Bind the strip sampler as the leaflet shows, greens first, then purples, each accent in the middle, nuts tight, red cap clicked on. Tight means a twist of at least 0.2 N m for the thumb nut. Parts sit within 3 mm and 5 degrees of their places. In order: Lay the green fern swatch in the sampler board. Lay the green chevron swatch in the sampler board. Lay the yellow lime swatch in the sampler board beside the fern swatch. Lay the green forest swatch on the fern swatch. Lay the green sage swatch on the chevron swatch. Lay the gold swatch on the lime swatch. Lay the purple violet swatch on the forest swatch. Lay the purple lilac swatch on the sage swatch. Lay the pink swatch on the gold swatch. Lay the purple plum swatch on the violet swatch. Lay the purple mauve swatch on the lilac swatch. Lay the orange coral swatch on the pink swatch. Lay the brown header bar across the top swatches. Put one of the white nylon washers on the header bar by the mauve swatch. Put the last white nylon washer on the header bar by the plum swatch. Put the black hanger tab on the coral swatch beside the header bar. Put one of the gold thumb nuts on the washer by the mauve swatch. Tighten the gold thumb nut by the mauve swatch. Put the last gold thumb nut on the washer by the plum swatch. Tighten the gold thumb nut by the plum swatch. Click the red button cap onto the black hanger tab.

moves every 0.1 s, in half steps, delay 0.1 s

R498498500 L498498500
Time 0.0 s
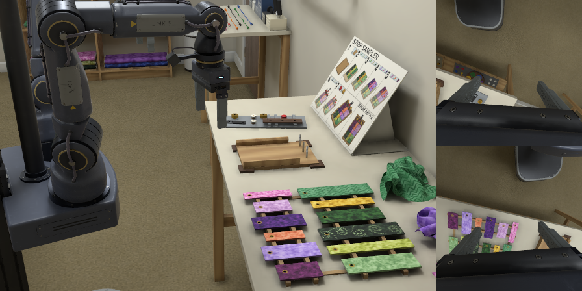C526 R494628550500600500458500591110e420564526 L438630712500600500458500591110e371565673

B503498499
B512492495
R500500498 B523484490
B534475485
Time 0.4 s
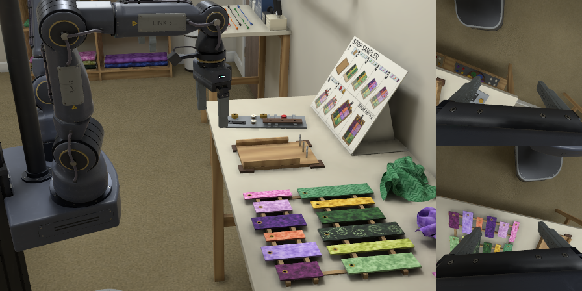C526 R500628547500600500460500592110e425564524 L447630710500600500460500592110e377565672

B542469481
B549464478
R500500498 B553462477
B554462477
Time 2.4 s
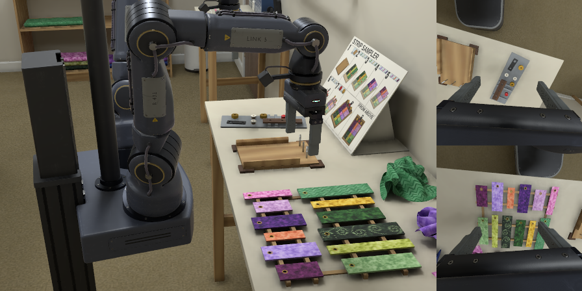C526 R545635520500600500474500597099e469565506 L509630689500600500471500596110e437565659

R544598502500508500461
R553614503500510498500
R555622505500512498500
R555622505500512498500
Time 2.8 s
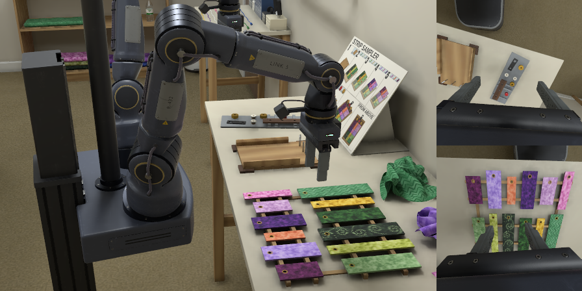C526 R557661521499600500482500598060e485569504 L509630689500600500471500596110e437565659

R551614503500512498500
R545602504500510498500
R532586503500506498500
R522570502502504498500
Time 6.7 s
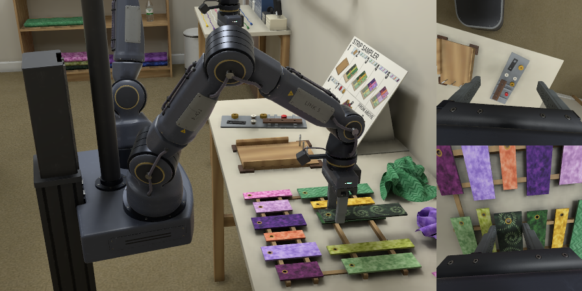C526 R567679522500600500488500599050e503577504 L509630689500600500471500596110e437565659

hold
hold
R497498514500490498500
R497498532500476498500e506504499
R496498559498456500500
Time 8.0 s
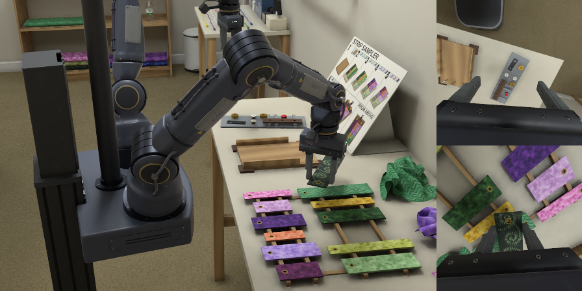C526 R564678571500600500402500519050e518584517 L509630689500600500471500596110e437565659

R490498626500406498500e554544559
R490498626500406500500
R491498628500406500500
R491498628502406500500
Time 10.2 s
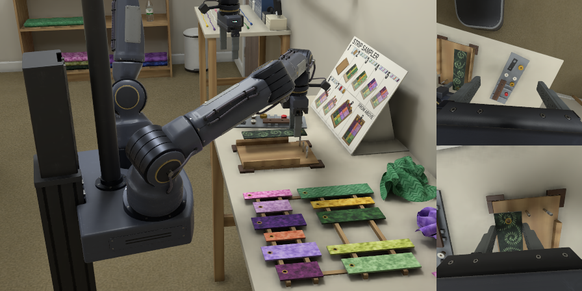C526 R559682644500600500510500401050e531614571 L509630689500600500471500596110e437565659

R500510498
R498516498
R498524498
R498536498e508524503
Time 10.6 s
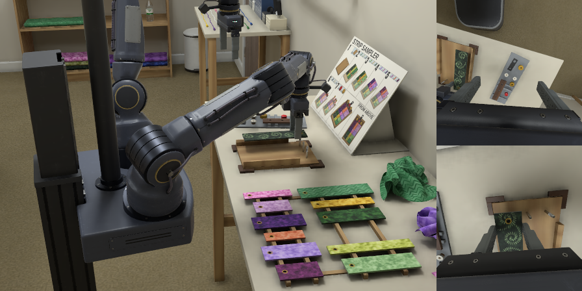C526 R560683644501600501510500400050e532615571 L509630689500600500471500596110e437565659

R498548498e510530503
R500536498500500500500e508522501
R498524496
R498514496500500498514
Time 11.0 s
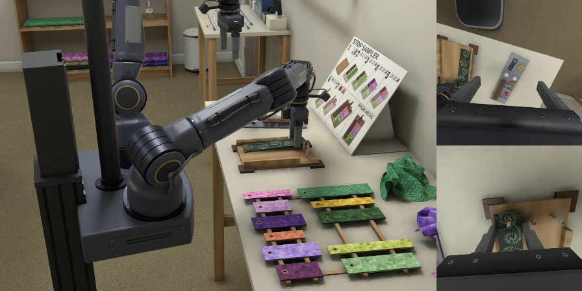C526 R560692644500600500510500401050e533620571 L509630689500600500471500596110e437565659

R500506498500500498506
hold
hold
hold
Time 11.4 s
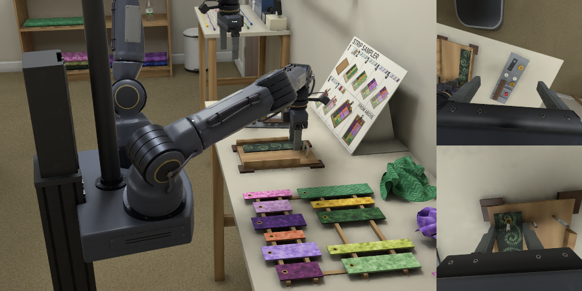C526 R560693644500600500510500401062e533620571 L509630689500600500471500596110e437565659

hold
hold
hold
hold
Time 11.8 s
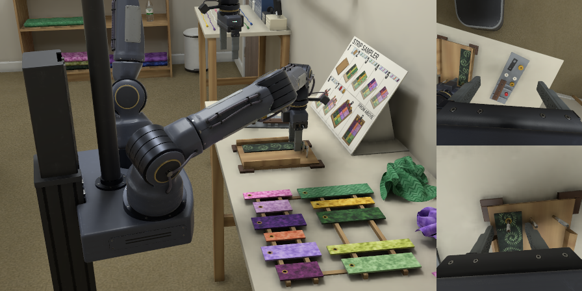C526 R560693644500600500510500401056e533620571 L509630689500600500471500596110e437565659

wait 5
R498498496
hold
R500498496
hold
hold
R498484496
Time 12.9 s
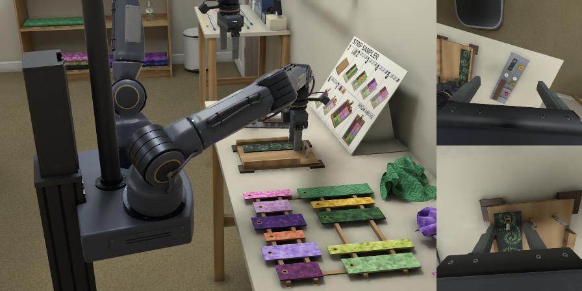C526 R560693644500600500510500401056e533620571 L509630689500600500471500596110e437565659

R498464496
R498438498
R499426494500506500504
R499430472500532500500
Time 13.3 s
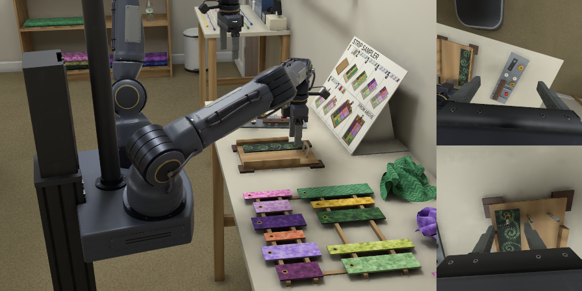C526 R560685644500600500510500401056e532615571 L509630689500600500471500596110e437565659

R500446444500564500500
R500472422500590500500 L500498496
R501492411502604500500e506456419
R499504410500608502500e502462421
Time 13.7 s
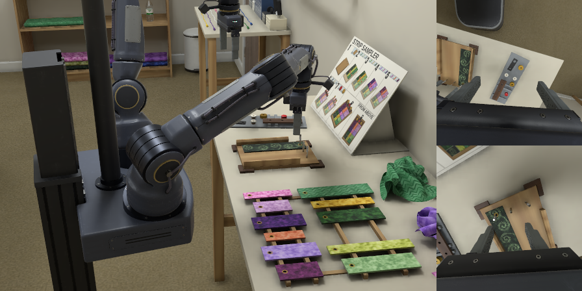C526 R560676632501600500463500407060e532604557 L509630689500600500471500596110e437565659

R499506408500610502500e495460426
R499506408500610500500e487456433
R499506408500608500500
R501506407500610500500
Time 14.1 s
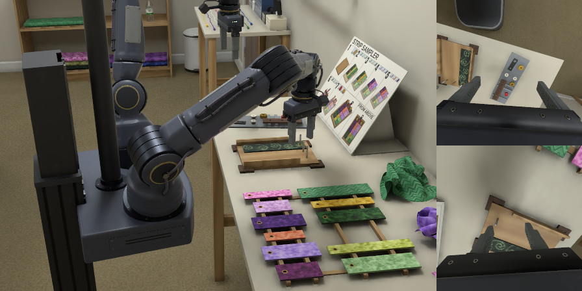C526 R560677612501600500405501468060e530595543 L509630689500600500471500596110e437565659

R501506407500612502500
R499506412500608502500
R499506408500610500500
R499506410500608500500
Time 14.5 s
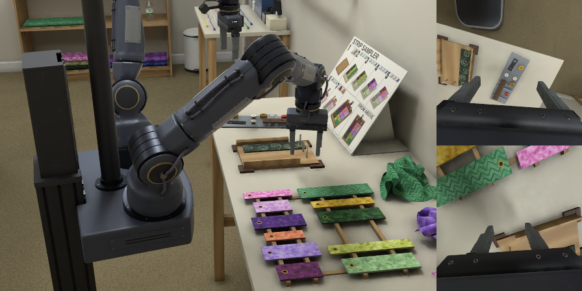C526 R560679595500600500407500536060e523586532 L509630689500600500471500596110e437565659

R501504409500608500500
R500504416500602502500e472476465
R498506424500592502500e477482470
R500518440500574500500e486490481
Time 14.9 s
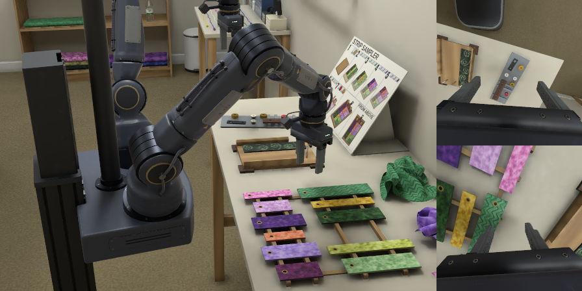C526 R561680576500600500462500593060e517581525 L509630689500600500471500596110e437565659

R499528454500554500500
R499530474500530500500
R499526488500514500500
R498516498
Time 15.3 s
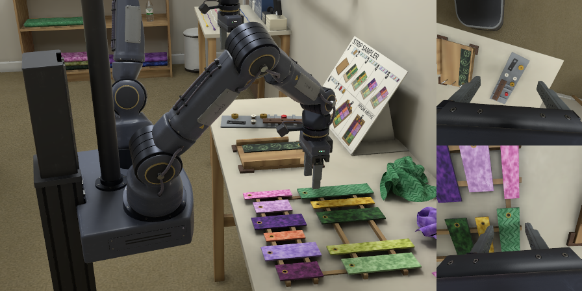C526 R561686570500600501488499599060e517581524 L509630689500600500471500596110e437565659

hold
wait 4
R498498500
hold
hold
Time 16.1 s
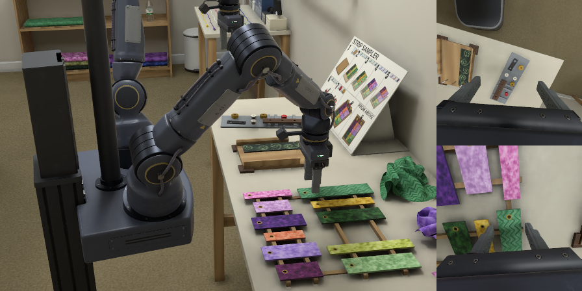C526 R561687570500600500488500599060e517581524 L509630689500600500471500596110e437565659

hold
R500514500
R500528502
R500532500
R500524500
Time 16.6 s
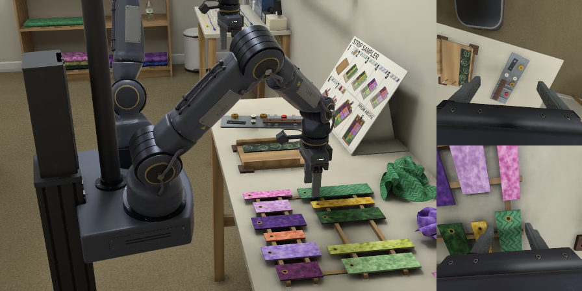C526 R561691570500600500488500599060e519583526 L509630689500600500471500596110e437565659

R498514498
hold
hold
R500498500500500500485
hold
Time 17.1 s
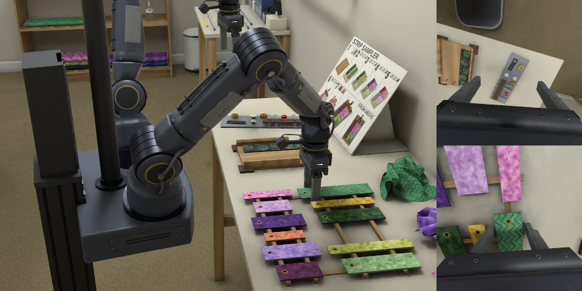C526 R561693570500600500488500599060e520584526 L509630689500600500471500596110e437565659

R498498500
hold
hold
hold
